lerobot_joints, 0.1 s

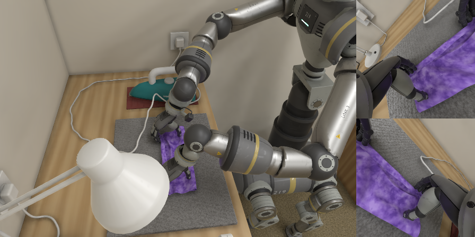R joints 82 -6 -102 56 63 -65 70, 594 137 934, -24 -1 -97, 97 3 -24, 61, tips 13 2 104, 18 76 105, 3 77 105, -11 77 102, -23 78 91. L joints 38 41 -29 86 42 -79 20, 587 314 933, -24 -1 -97, -97 -2 24, 61, tips 13 -2 104, 17 -76 105, 3 -76 105, -11 -77 102, -23 -78 90. Torso joints 307. Camera 642 781 1633, -9 -72 -69, -99 12 1
{"right_j1.pos": 81.6, "right_j2.pos": -6.2, "right_j3.pos": -102.1, "right_j4.pos": 56.3, "right_j5.pos": 63.1, "right_j6.pos": -65.3, "right_j7.pos": 70.2, "right_grip.pos": 76, "right_thumb_x.pos": 12.7, "right_thumb_y.pos": 2.4, "right_thumb_z.pos": 104.1, "right_index_x.pos": 17.5, "right_index_y.pos": 76.1, "right_index_z.pos": 104.9, "right_middle_x.pos": 3.2, "right_middle_y.pos": 76.8, "right_middle_z.pos": 105.0, "right_ring_x.pos": -10.6, "right_ring_y.pos": 76.7, "right_ring_z.pos": 102.4, "right_little_x.pos": -23.0, "right_little_y.pos": 78.2, "right_little_z.pos": 90.6, "left_j1.pos": 38.3, "left_j2.pos": 41.0, "left_j3.pos": -28.7, "left_j4.pos": 85.8, "left_j5.pos": 41.8, "left_j6.pos": -79.3, "left_j7.pos": 19.8, "left_grip.pos": 76, "left_thumb_x.pos": 12.7, "left_thumb_y.pos": -2.4, "left_thumb_z.pos": 104.4, "left_index_x.pos": 17.4, "left_index_y.pos": -76.1, "left_index_z.pos": 105.1, "left_middle_x.pos": 3.3, "left_middle_y.pos": -75.8, "left_middle_z.pos": 105.0, "left_ring_x.pos": -10.7, "left_ring_y.pos": -76.6, "left_ring_z.pos": 102.0, "left_little_x.pos": -23.3, "left_little_y.pos": -78.0, "left_little_z.pos": 90.5, "t1.pos": 307.1}

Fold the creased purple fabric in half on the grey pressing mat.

{"right_j1.pos": 81.3, "right_j2.pos": -6.7, "right_j3.pos": -101.8, "right_j4.pos": 54.5, "right_j5.pos": 63.6, "right_j6.pos": -64.9, "right_j7.pos": 68.9, "right_grip.pos": 79, "right_thumb_x.pos": 12.7, "right_thumb_y.pos": 2.8, "right_thumb_z.pos": 104.1, "right_index_x.pos": 17.5, "right_index_y.pos": 75.6, "right_index_z.pos": 104.9, "right_middle_x.pos": 2.5, "right_middle_y.pos": 81.1, "right_middle_z.pos": 105.7, "right_ring_x.pos": -10.5, "right_ring_y.pos": 76.4, "right_ring_z.pos": 102.3, "right_little_x.pos": -22.9, "right_little_y.pos": 78.3, "right_little_z.pos": 90.5, "left_j1.pos": 39.1, "left_j2.pos": 40.2, "left_j3.pos": -29.1, "left_j4.pos": 84.1, "left_j5.pos": 41.6, "left_j6.pos": -79.1, "left_j7.pos": 19.2, "left_grip.pos": 79, "left_thumb_x.pos": 12.8, "left_thumb_y.pos": -2.4, "left_thumb_z.pos": 104.5, "left_index_x.pos": 17.4, "left_index_y.pos": -77.0, "left_index_z.pos": 105.0, "left_middle_x.pos": 3.3, "left_middle_y.pos": -80.6, "left_middle_z.pos": 105.0, "left_ring_x.pos": -10.7, "left_ring_y.pos": -76.8, "left_ring_z.pos": 102.0, "left_little_x.pos": -23.2, "left_little_y.pos": -77.4, "left_little_z.pos": 90.8, "t1.pos": 306.8}
